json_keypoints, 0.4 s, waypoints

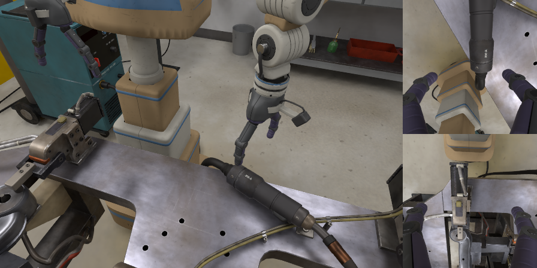R 346 18 1093, 0 0 -100, 0 100 0, 126, tips 0 -74 146, 0 74 147. L 333 459 974, 3 -1 -100, 90 -44 3, 100, tips 0 58 146, 0 -59 147. Camera 747 469 1392, -68 -23 -70, -33 95 1
{"right": {"points": [346.6, 18.0, 1212.7, 346.2, -55.5, 1092.9, 346.3, 90.6, 1092.5], "thumb": [0.0, -74.4, 146.1], "index": [0.0, 73.6, 146.7]}, "left": {"points": [329.6, 459.7, 1094.0, 386.8, 432.7, 975.6, 278.6, 485.4, 972.5], "thumb": [0.0, 58.4, 146.2], "index": [0.0, -58.6, 146.5]}}

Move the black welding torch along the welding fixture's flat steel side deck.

{"right": {"points": [346.9, 17.9, 1212.7, 346.7, -55.4, 1092.8, 346.8, 90.7, 1092.5]}, "left": {"points": [327.7, 459.6, 1100.1, 383.8, 432.6, 981.2, 275.5, 485.3, 979.1], "thumb": [0.0, 58.4, 146.1], "index": [0.0, -58.1, 146.6]}}
